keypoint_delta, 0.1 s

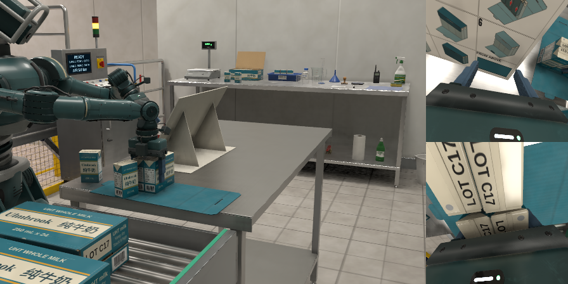R -199 424 1346, 0 100 0, 92 0 -39, 80. L -229 314 1672, 61 77 -19, -30 0 -95, 78. Base. Camera 471, 0 23 97, 100 0 0

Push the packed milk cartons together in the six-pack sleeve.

R499497502505500500495500500 L500500500500500500500500500 B500500500
